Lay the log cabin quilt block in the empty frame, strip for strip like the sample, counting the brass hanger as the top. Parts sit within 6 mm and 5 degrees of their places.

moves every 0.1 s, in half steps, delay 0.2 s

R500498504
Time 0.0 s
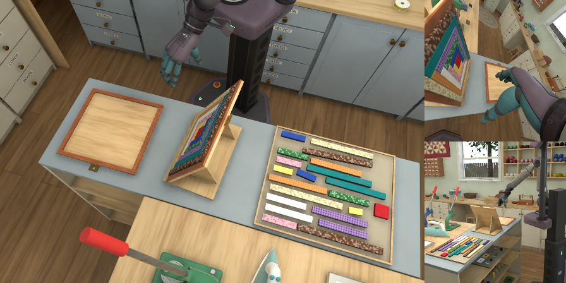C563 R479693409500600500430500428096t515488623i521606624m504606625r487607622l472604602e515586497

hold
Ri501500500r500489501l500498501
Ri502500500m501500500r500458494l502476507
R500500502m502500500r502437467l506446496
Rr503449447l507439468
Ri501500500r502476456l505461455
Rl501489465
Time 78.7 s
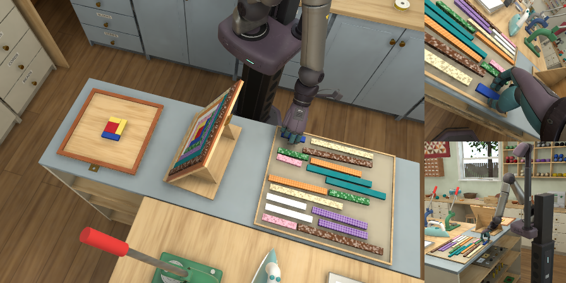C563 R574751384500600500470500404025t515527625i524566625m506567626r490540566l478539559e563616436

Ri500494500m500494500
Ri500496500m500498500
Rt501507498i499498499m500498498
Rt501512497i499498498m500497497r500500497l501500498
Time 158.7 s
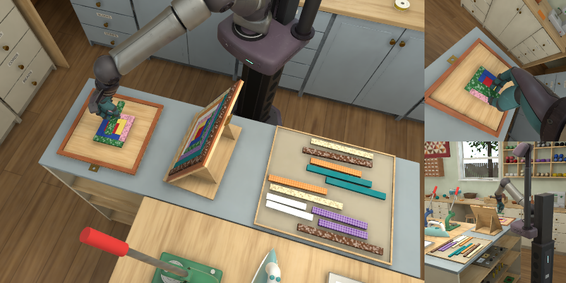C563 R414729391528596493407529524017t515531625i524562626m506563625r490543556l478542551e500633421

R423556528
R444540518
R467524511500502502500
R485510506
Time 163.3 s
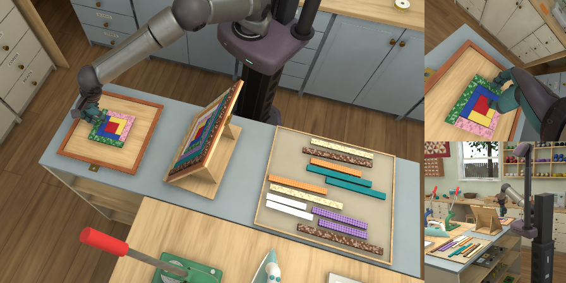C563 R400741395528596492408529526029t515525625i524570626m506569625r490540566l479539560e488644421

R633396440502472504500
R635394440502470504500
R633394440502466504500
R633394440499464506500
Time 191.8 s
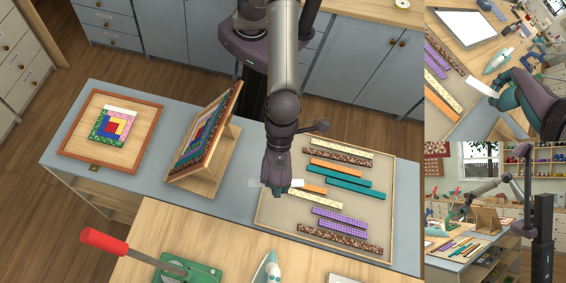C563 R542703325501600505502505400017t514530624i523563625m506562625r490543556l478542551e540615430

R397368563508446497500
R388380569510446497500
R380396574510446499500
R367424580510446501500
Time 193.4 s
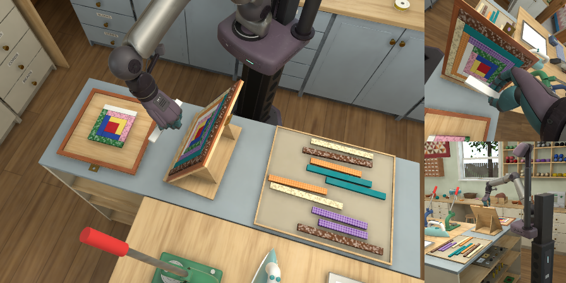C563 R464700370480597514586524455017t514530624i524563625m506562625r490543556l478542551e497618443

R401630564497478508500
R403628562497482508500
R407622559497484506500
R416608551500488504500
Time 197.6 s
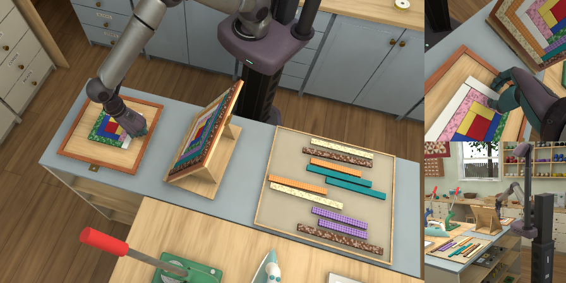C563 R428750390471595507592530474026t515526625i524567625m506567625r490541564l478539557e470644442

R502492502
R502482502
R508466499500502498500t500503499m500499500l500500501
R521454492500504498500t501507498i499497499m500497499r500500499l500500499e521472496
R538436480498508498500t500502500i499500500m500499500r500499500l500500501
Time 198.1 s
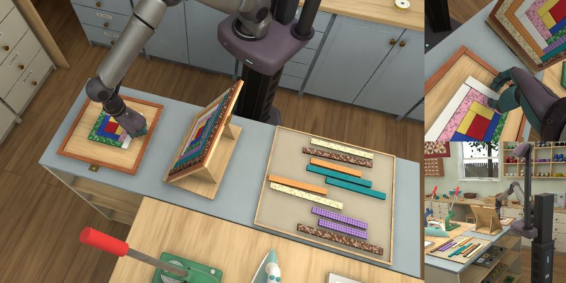C563 R428748390471595507592530474025t515527625i524567625m506567625r490541566l479539559e470644442

R558416468498514498500t500504500i500498500m500498500r500500499l500500499
R573396459498520498500t500507499i500497500m500497499r500500497l500501498
R588378451498524496500t500499500i500498500m500499500r500500501l500500501
R596368448498528496500t500501500m500499500r500500501l500500501
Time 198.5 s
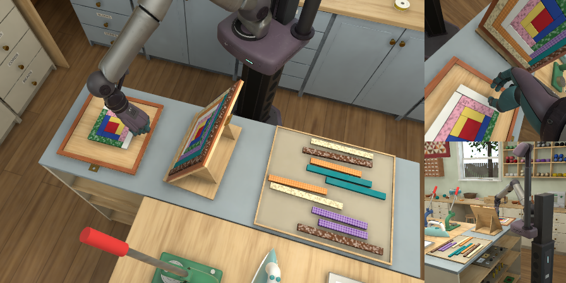C563 R435738387473596508591529469019t515531624i523566625m506565625r490540565l479539559e475637442

R600364444499530494500t500495501m500501501
R602364445497534494500
R602366445497536494500
R606368445497540492500
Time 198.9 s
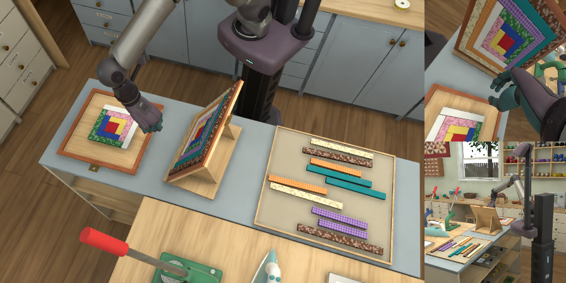C563 R450716378476596511585526455017t515532624i523564625m506564625r490540566l478539559e486624444

R608370445495542491500
R611374443495542493500
R615378442495542493500
R623386441495542493500
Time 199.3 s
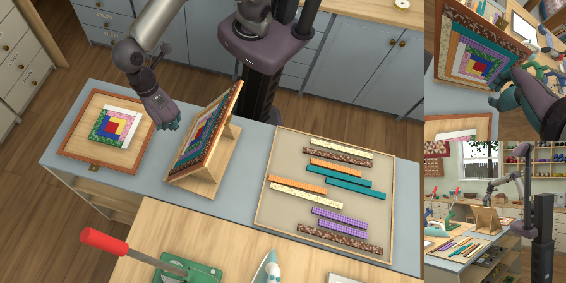C563 R468695368483598514574522436019t515530624i523564625m506564625r490541566l478539559e499615447

R629396437493544493500
R638416434492544495500
R646442433492544495500
R652474432492544495500
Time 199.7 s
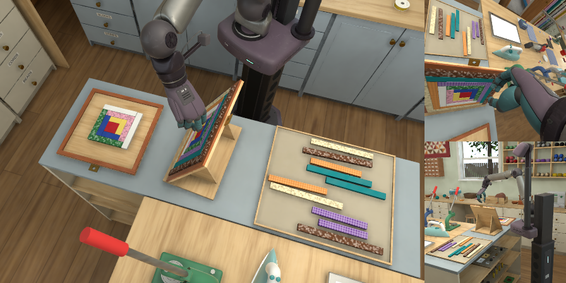C563 R488677358489598514557518420019t515530624i523564625m506564625r490541566l478539559e510609450

R654508432490544495500
R652538434490542497500
R647562437490540497500
R643580439492540497500
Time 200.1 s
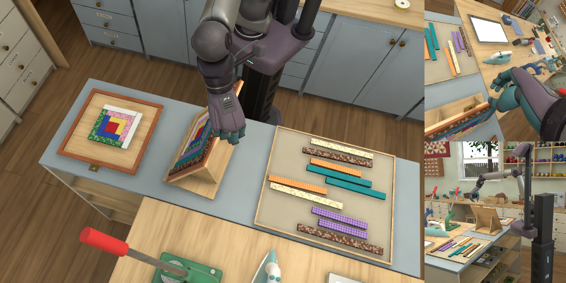C563 R513673346495599512535513407019t515530624i523564625m506564625r490541566l478539559e520606450

R637592440492538497500e566518447
R633600442492536499500
R631604444492534499500
R629608443492534501500
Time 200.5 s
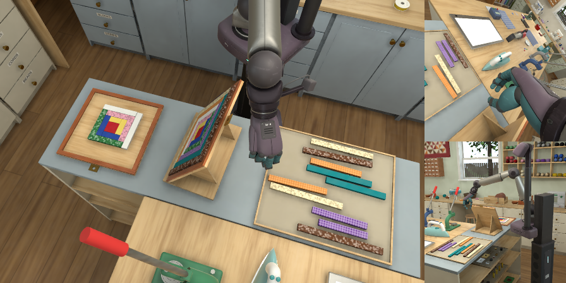C563 R537686335499600509514509401019t515530624i523564625m506564625r490541566l478539559e529607444

R627610443492532501500
R627610443492530501500
R627610443492526501500
R625610441494524501500
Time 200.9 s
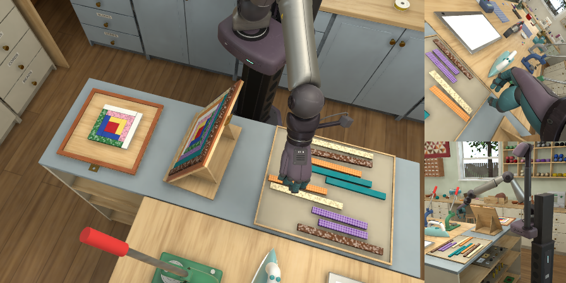C563 R558704325500600506495506400019t515530624i523564625m506564625r490541566l478539559e544614432

R625610441494522501500
R625608441494520501500
R623606443494518501500
R614598446496516502500
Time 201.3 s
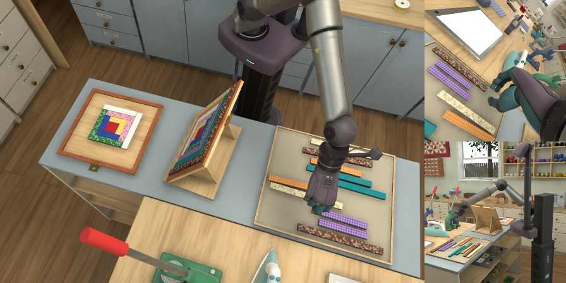C563 R578722314500600503481503402019t515530624i523564625m506564625r490541566l478539559e563628421

R602584452496512500500
R580568462498510500500
R561550472498506500500
R540534484
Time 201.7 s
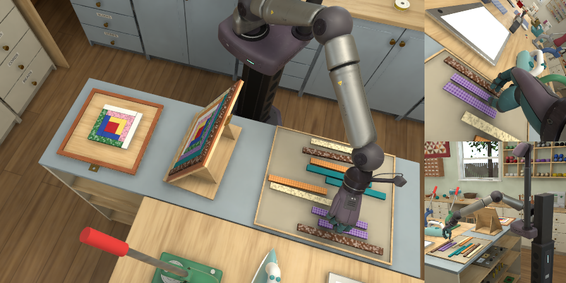C563 R597738305500600501473501404019t515530624i523564625m506564625r490541566l478539559e577649412

hold
R508506499
hold
hold
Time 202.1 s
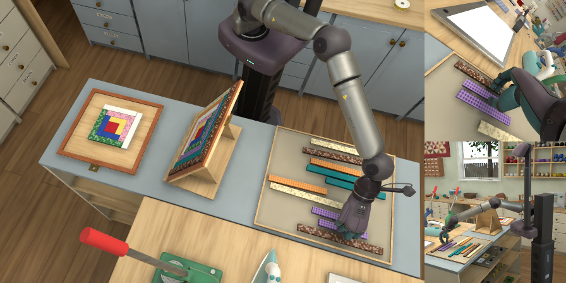C563 R604744302500600501471500404019t515530624i523564625m506564625r490541566l478539559e581662409

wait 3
R498496504
hold
R498496504
hold
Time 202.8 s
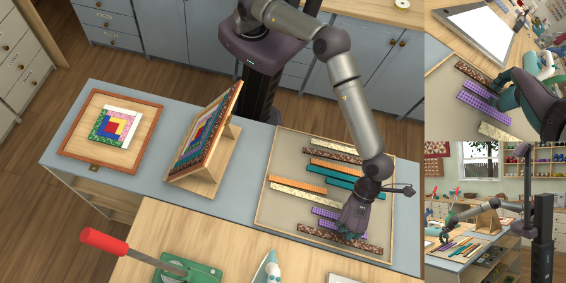C563 R604744302500600500471500404019t515530624i523564625m506564625r490541566l478539559e581662408

hold
R498512504
R498524504
R498532504500502500500
R498528504
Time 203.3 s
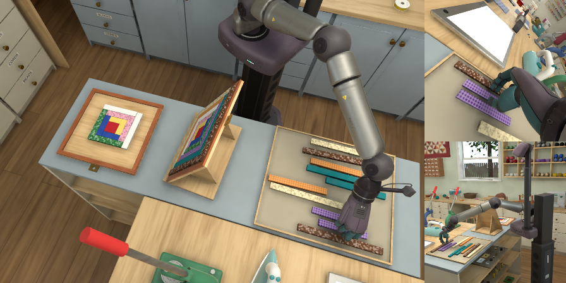C563 R604744302500600500471500404019t515530624i523564625m506564625r490541566l478539559e581662409

hold
R500508504t500493500i500506500m500507500
Rt500492500i500508500m500508500
hold
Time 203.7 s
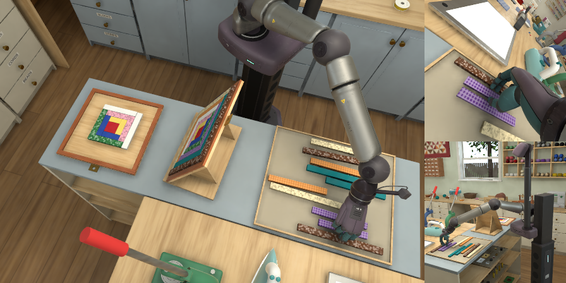C563 R603749302500600500470500405019t515530624i523564625m506564625r490541566l478539559e581665408

hold
hold
hold
hold
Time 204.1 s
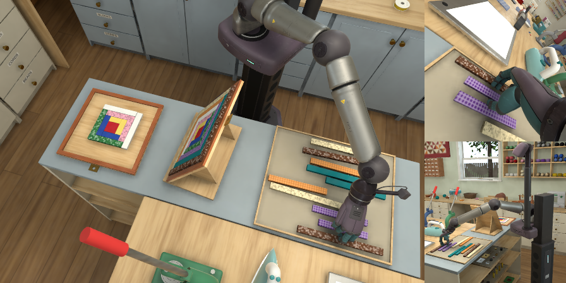C563 R603749302500600500470500405034t515522624i523572625m506572625r490541566l478539559e581665408

R500498504
hold
R500504504
R500508504
Rt500505500i500497500m500495500
R500508504
Ri501497500m500496500
Rt500503500i501497500m500496500
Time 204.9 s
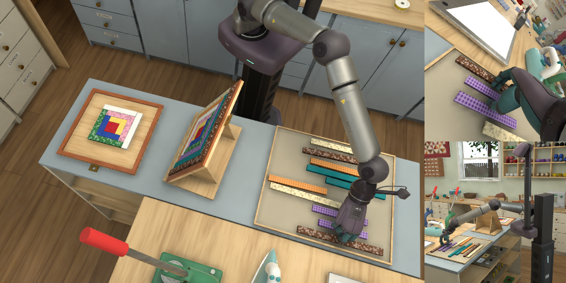C563 R603750302500600500470500405029t515525624i523570625m506569625r490541566l478539559e582665408

Rt500503500m500496500
Rt500503500i500497500
Rt500503500i500497500
Rt500499500m500501500
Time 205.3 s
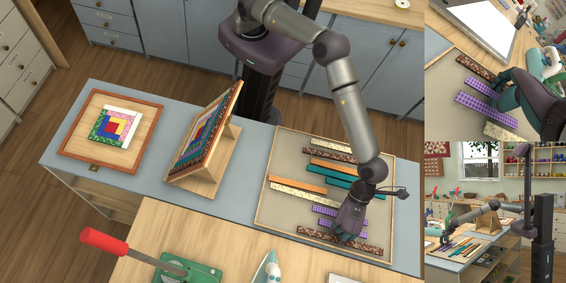C563 R603751302500600500470500405021t515529624i524566625m506564625r490541566l478539559e582666408

Ri500497500
Ri500497500
Ri500496500
Rt500502500i499501500
Rt500507499i499499500m500498500r500500499l501500499
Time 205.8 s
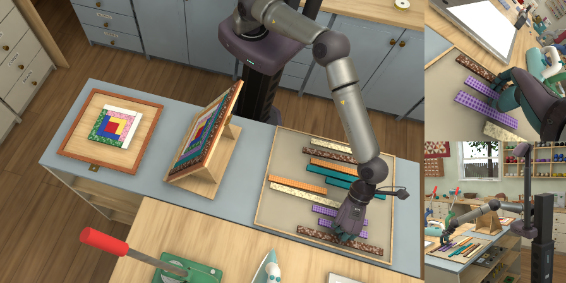C563 R603751302500600500470500405021t515528624i524563625m506564625r490541566l478539559e582666408

Rt501512498i499497499m500496499r500500497l501500497
Rt501511497m500495498
R500490502t501511497i499494498m500494498r500500497l501500497
R500482502i499493498r500500497l501500498
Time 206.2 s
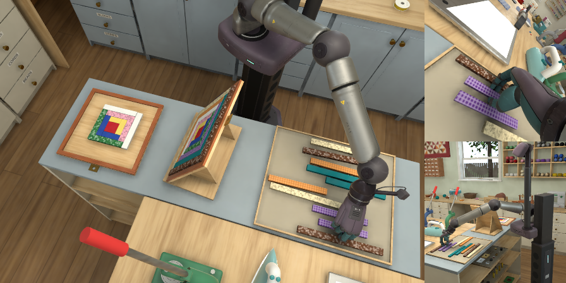C563 R603751302500600500470500405018t515530624i524563625m506563625r490541565l479539558e582666408

R500462502l500500498
R500446504r500500497l500500498
R500436504
R500440504r500501497l500501498
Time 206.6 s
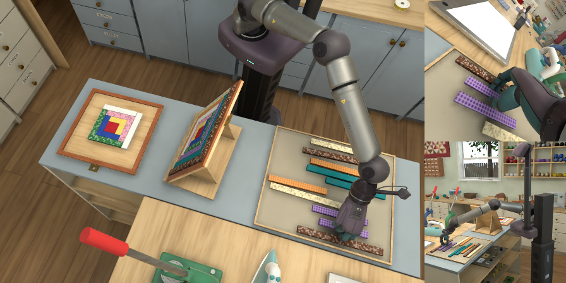C563 R603748302500600500470500405017t515531624i523562625m506563625r490540561l479539555e581665408

R500456502
R498476502
Rr499501498l500501499
hold
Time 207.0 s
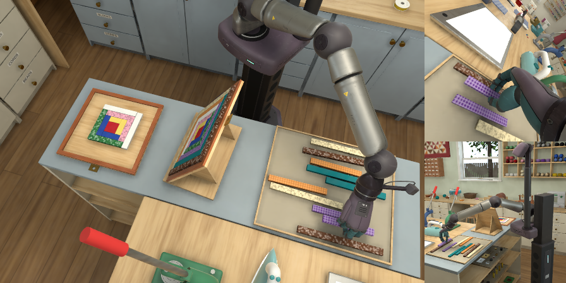C563 R603739302500600500470500405017t515530624i524562625m506562625r490541558l479540553e581659409

hold
R483482510
R462464516r500501499l500501499
R435440525
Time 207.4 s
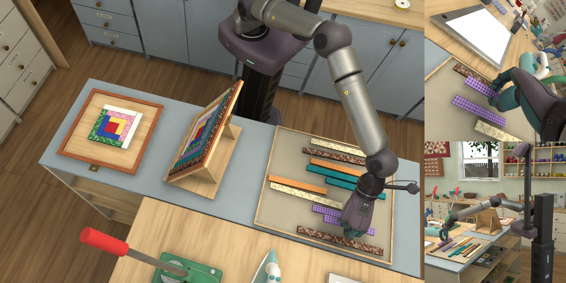C563 R603738302500600500470500405017t515530624i524562625m506562625r490542556l478541551e580659409

R412422533
R393406541502500498500
R381394546504500498500
R374388549506500499500
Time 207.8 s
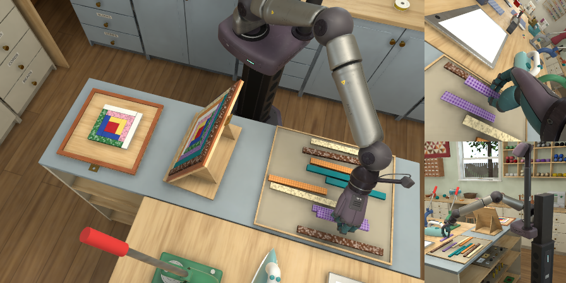C563 R595731305500600500470500405017t515530624i524562625m506562625r490543556l478542551e577648413

R370386549
R370388549506500499500
R368388550506500499500
R368390550506500499500
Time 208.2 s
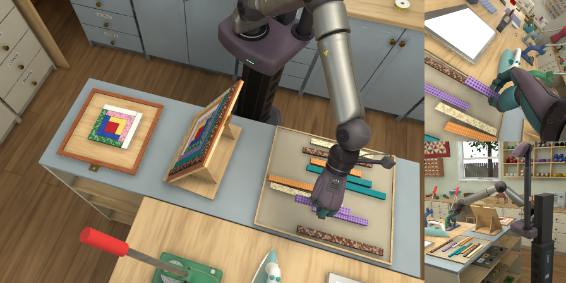C563 R575713312501600502470503405017t515530624i524562625m506562625r490543556l478542551e566629421

R366392550506498499500
R364394550506498499500
R362398552508500499500
R360402553508500499500
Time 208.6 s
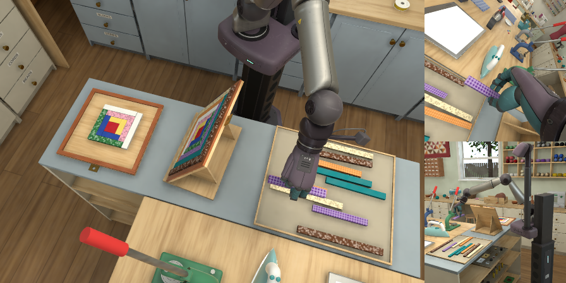C563 R553695320502600505470506405017t515530624i524562625m506562625r490543556l478542551e552617430

R357408555508500499500
R353416555506500499500
R349424556506500497500
R343438558506500497500
